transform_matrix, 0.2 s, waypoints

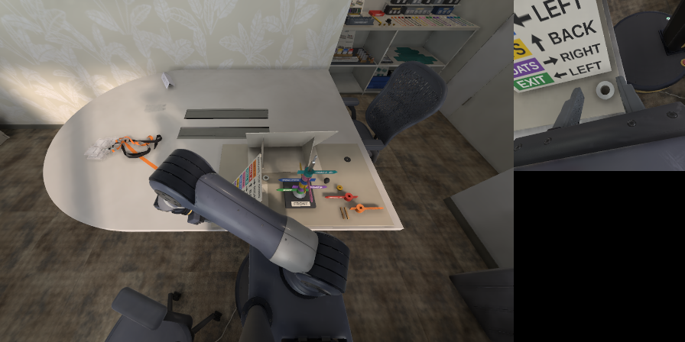R 276 335 75, 3 -64 -77, -100 -5 0, 50. Base. Head 0 56. Camera 11 155 818, 56 0 -83, 0 -100 0
matrix: 0.043 -0.999 0.033 0.276 -0.764 -0.055 -0.643 0.335 0.644 0.003 -0.765 0.075; gripper: 0.050
base: 0.000 0.000 0.000
head: -0.002 0.979

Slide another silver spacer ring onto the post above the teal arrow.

matrix: 0.044 -0.998 0.034 0.276 -0.766 -0.056 -0.640 0.335 0.641 0.002 -0.767 0.065
base: 0.000 0.000 0.001
head: 0.003 0.979
